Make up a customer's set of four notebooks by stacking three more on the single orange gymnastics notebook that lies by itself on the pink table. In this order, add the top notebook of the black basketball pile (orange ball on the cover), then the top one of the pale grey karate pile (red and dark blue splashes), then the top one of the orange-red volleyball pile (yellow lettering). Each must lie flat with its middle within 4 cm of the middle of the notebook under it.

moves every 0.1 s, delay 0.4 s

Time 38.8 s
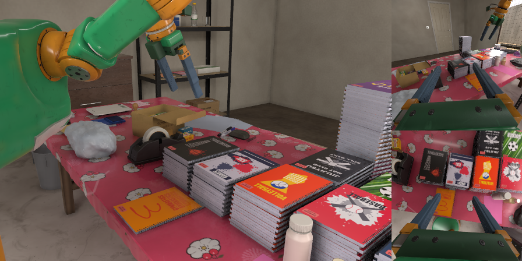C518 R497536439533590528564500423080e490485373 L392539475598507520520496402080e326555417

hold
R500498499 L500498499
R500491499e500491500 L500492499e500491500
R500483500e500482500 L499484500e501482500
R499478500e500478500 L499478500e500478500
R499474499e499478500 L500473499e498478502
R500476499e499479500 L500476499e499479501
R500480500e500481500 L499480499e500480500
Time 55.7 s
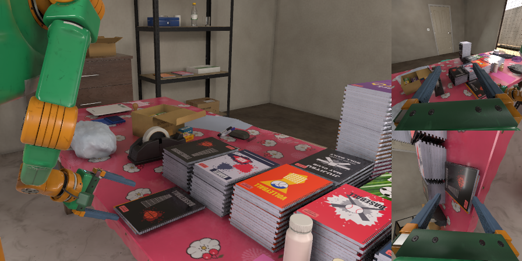C518 R455603431559556559457583465080e445534369 L392517475598507520520496402080e326532416

R548491514501501497500
R550490515501502496500
R551489515501502496500
R550490515501502497500
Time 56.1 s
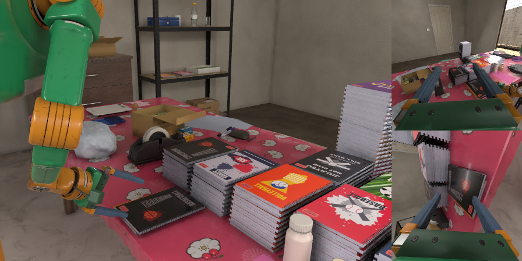C518 R462602433560554559457584466080e449534368 L392517475598507520520496402080e326532416

R547493516501501497500
R544496517501501497500
R537501517
R529506517
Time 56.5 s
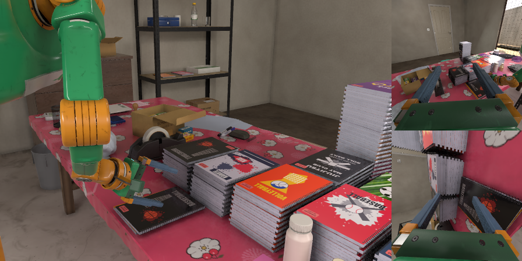C518 R485598439564551558461586467080e460533369 L392517475598507520520496402080e326532416

R520506513
R512504508
R506502503500501500500
hold
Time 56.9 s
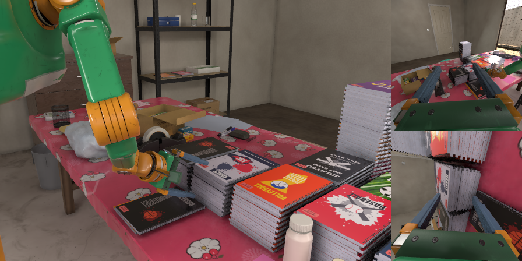C518 R504597446566548557463588469080e469534374 L392517475598507520520496402080e326532416

hold
R500500499
hold
R500501499
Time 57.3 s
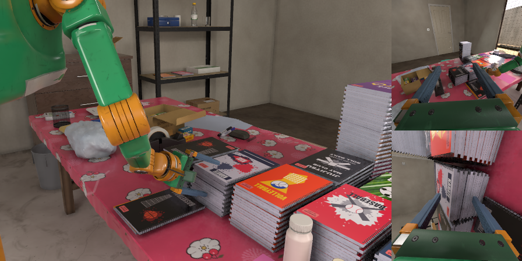C518 R510599450566548557463588469080e471535379 L392517475598508520520496402080e326532416

R500504499
R499506500
R499506499
R500505499
R500505499
R500505499
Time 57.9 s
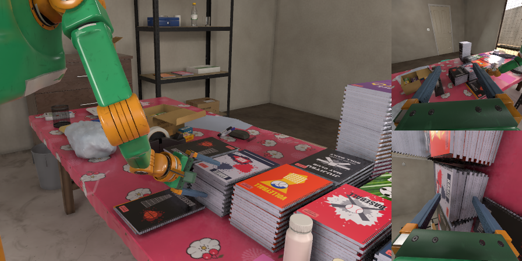C518 R510600450567548557463588469080e471535379 L392517475598507520520496402080e326532416

R500506499
R500506500
R500506500
R500499499
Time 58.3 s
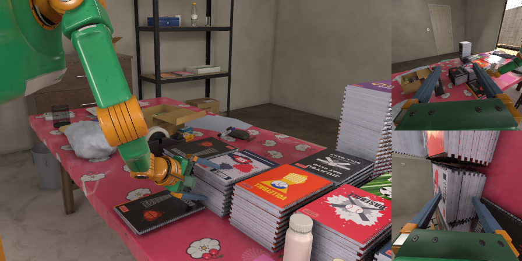C518 R510602450567548557463588469080e470536381 L392517475598507520520496402080e326532416

hold
hold
R500501500
hold
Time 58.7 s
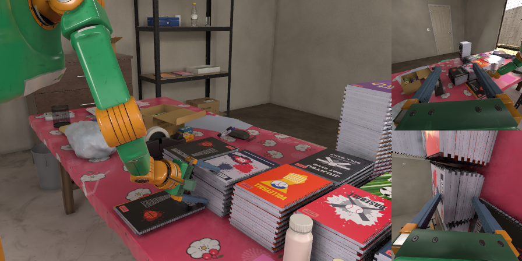C518 R510604450567547557464588469080e469537382 L392517474598507520520497402080e326532416

hold
R499501500
R498502499
R492503494
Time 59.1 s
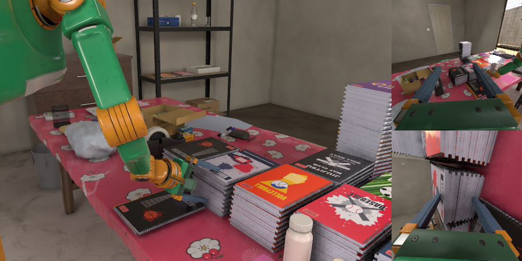C518 R510604450567548557463588469080e470537381 L392517475598507520520496402080e326532416

R486502489
R482502486
R481502485
R482502486
R486502488500500500500
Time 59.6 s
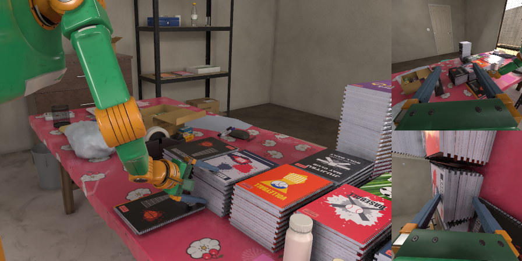C518 R509604449567548557463588469080e469537381 L392517475598507520520496402080e326532416

R492499493502500498500
R499495498505500495500
R507486506508500492500
R513477511510500491500
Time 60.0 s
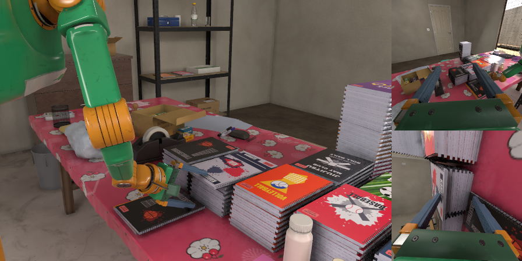C518 R501604443567548557464588469080e465536376 L392517475598507520520496402080e326532416

R516474512509500491500
R516475512509500491500
R512479509507500492500
R508485506505500494500
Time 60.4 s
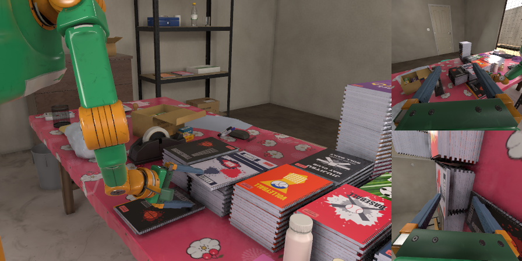C518 R500601443570538560470592475080e464537376 L392517475598507520520496402080e326532416

R504493503503500497500
hold
hold
R500500499
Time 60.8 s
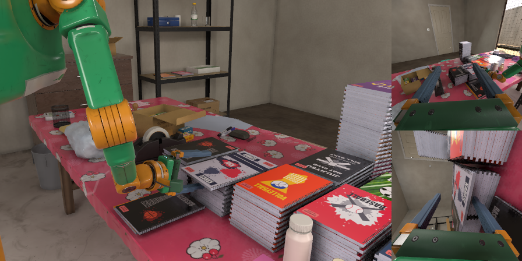C518 R507590448574522564483598487080e466537378 L392517475598507520520496402080e326532416

R500500500500500500460
R500500500500500500460
R500500499500500500460
hold
R500500500500500500460
R500500500500500500460
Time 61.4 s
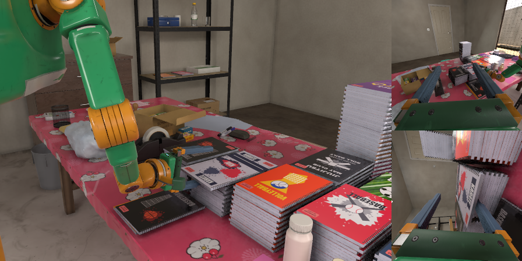C518 R508589449574518565485598490080e466537379 L392517475598507520520496402080e326532416

R500500500500500500474
hold
hold
R500499499
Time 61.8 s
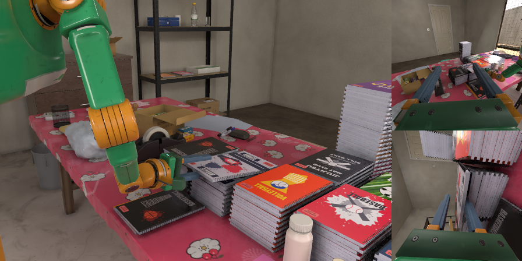C518 R508589449574518565485598489025e466537379 L392517475598507520520496402080e326532416

hold
hold
hold
hold
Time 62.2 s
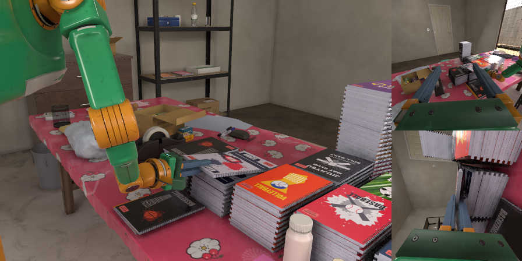C518 R508589449574518564485598489006e467537379 L392517475598507520520496402080e326532416

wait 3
R498495499
R495489497
R491482494
R486478492
R477480490501501499500
R469485489500500500500
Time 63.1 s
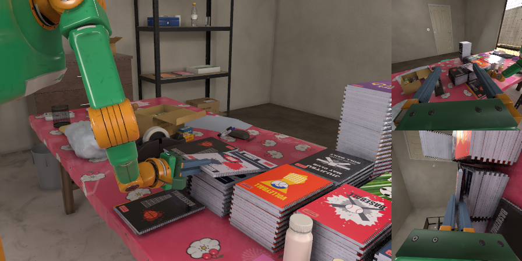C518 R508588449574519564485598489006e467537378 L392517475598507520520496402080e326532416

R462491488
R455497488500499500500
R453500488499499501500
R454501487499498502500
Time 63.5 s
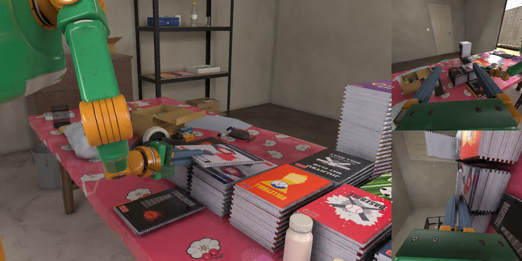C518 R501580445575519564484598489006e465533371 L392517475598507520520496402080e326532416

R455502488499498502500
R459505490499499501500
R468513494499499502500
R479522498498498503500
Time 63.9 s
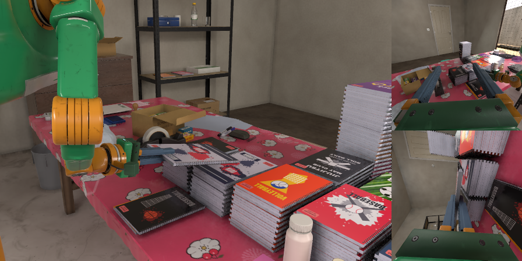C518 R482577440574521564483598487006e455532366 L392517475598507520520496402080e326532416

R490530502497499503500
R498535505497500504500
R501535505497500504500
R501532504497500504500
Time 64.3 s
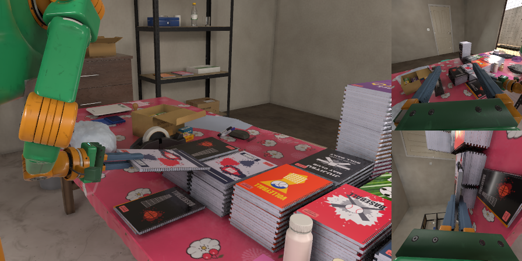C518 R464579436572524565481597486006e446532366 L392517475598507520520496402080e326532416

R500523502497500503500
R500514501498500502500
R500507501
hold
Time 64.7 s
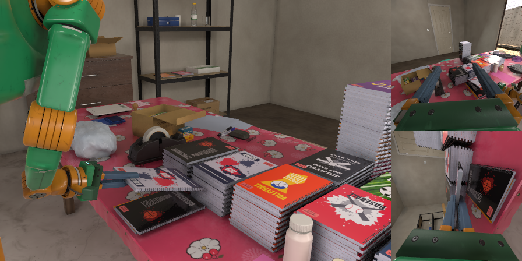C518 R462594438571529565476596482006e443537375 L392517475598508520520496402080e326532416

hold
hold
R501500499500500500540
R501500499500500500540
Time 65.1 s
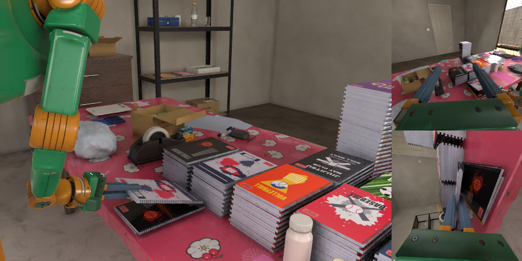C518 R462601439569533564473594479006e442539380 L392517475598507520520496402080e326532416

R500500500501500500540
R500500500501500500540
R501500500500500500532
hold
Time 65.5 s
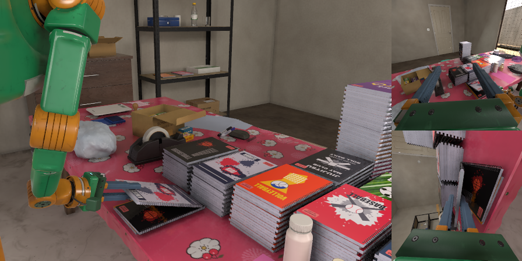C518 R462601439569534564473594479025e442539380 L392517475598507520520496402080e326532416

hold
hold
R502501500499500501500
R504503502497500504500
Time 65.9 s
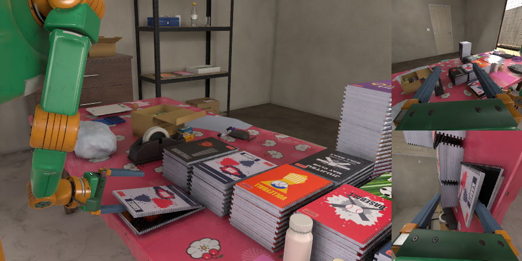C518 R462601439569534564473594480080e442539380 L392517475598507520520496402080e326532416

R505505502495499507500
R504507501493499509500
R499508498494499509500
R493508494496500507500
R489508490496500505500
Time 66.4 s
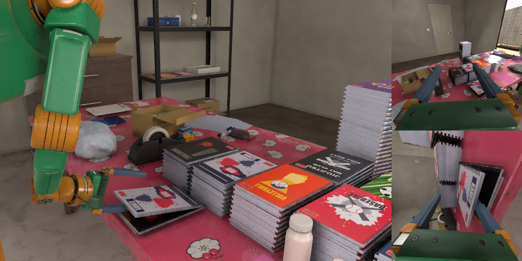C518 R463602440568539563469592476080e443539379 L392517475598507520520496402080e326532416

R487507489496500504500
R486504488497500503500
R486498488498500502500
R488492490
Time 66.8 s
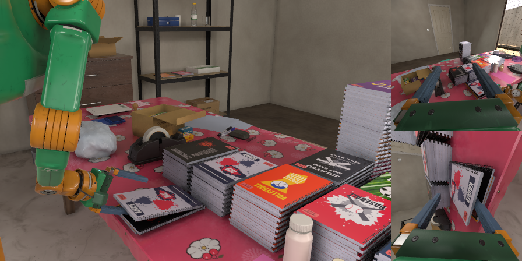C518 R461605438562551559459586469080e445537374 L392517475598507520520496402080e326532416

R493489494
R497491497501500500500
R500496499
hold
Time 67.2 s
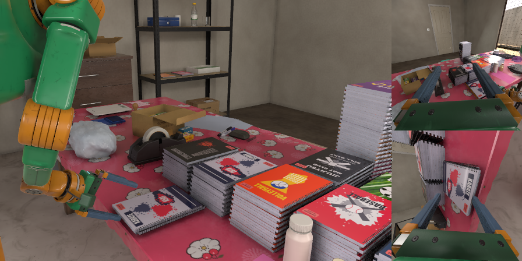C518 R455605433560556557456583465080e443535372 L392517475598507520520496402080e326532416

hold
hold
hold
hold
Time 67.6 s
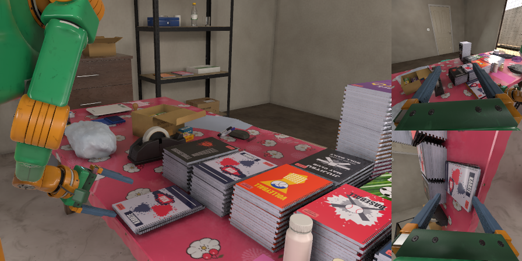C518 R453602432560556558455583466080e442533369 L392517475598507520520496402080e326532416

R501501500
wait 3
R507499498
R516498495500500499500
R528497492
R538496490501500498500
R544494488501499498500
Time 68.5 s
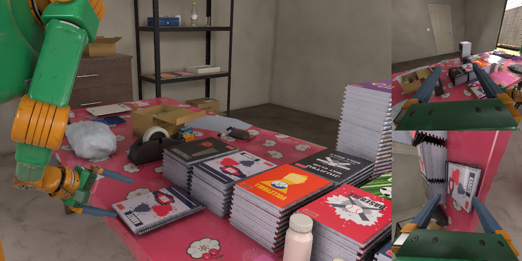C518 R454602432560556558456583466080e442533369 L392517475598507520520496402080e326532416

R548493487501500498500
R549494487501500497500
R548494487501500497500
R548494487
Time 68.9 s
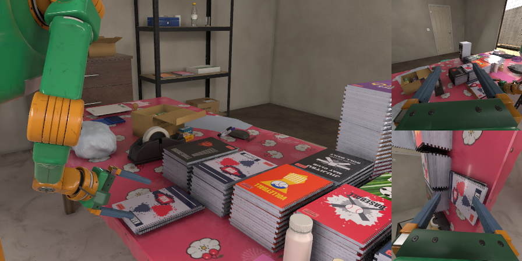C518 R467601428561554558457584466080e450531365 L392517475598507520520496402080e326532416

R548494486501501498500
R548494486501501497500
R548494486500500497500
R548495487500500497500
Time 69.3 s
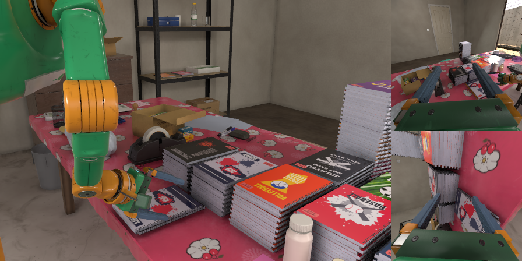C518 R489598421561552559460585466080e463525361 L392517475598507520520496402080e326532416

R546496488
R544497494501501498500
R540500500
R533504507500501498500
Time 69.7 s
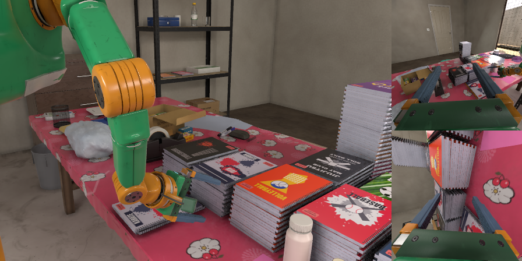C518 R510596414563550560462586467080e475518361 L392517475598507520520497402080e326532416

R526507512
R518506512
R511504508
hold
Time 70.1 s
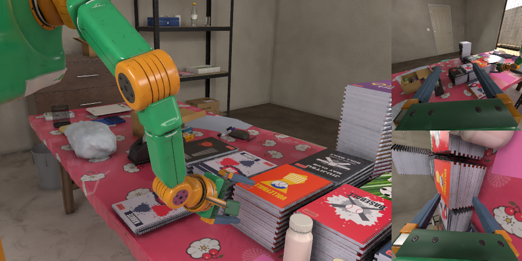C518 R529596412564548560464587468080e483517366 L392517475598507520520497402080e326532416

hold
R500500499
hold
hold
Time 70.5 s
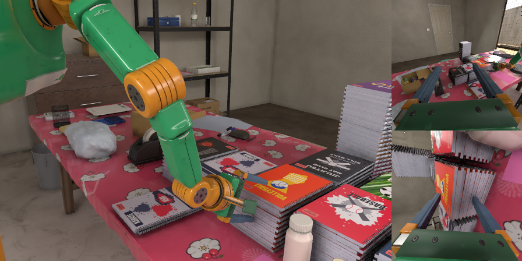C518 R536598417564548560465588468080e485521371 L393517475598508520520496402080e326532416

R500503500
R500505500
R499505500
R500505499
R501505499
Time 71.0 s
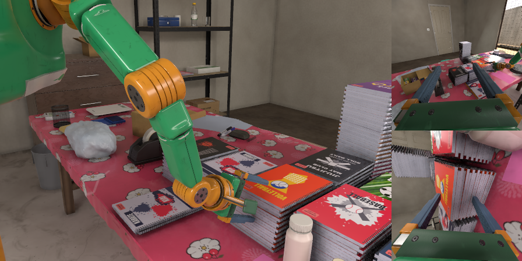C518 R537598417565548559465588467080e485521372 L392517475598507520520497402080e326532416

R500506499
R499506500
R500506500
R500506499
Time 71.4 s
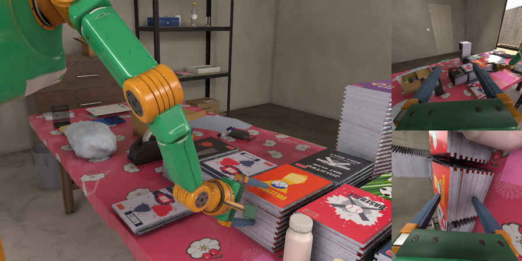C518 R537601417565548559465588467080e484523373 L392517475598507520520496402080e326532416

R499500500
R499499500
hold
hold
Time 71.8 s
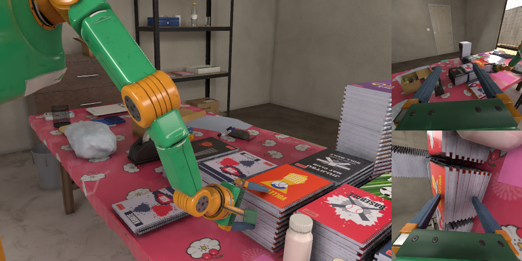C518 R537603417565547560465588468080e483526376 L392517475598507520520497402080e326532416

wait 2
R500502499
R498503498
R493502494
R487502488
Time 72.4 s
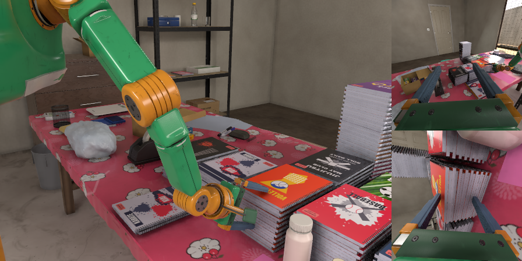C518 R537603417565548559465588467080e483525375 L392517475598507520520496402080e326532416

R482502485
R480502484
R482502486499500501500
R486501489
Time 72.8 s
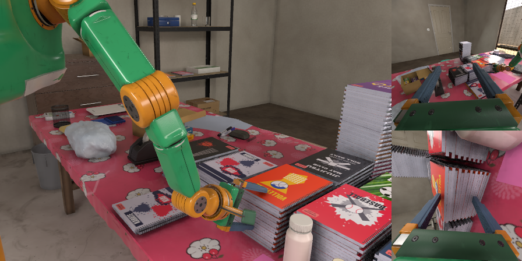C518 R535603416565548559465588468080e482526375 L392517475598507520520496402080e326532416

R492499493502500499500
R498495498505500496500
R506485505508500493500
R513477511510500491500
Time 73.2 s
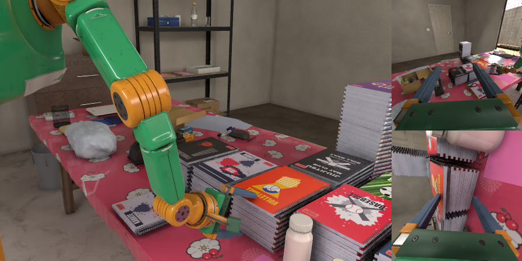C518 R528603410565548559465588467080e479524370 L392517475598507520520496402080e326532416

R515474513510500490500
R514474513509501490500
R511480510507501493500
R508485507506500495500
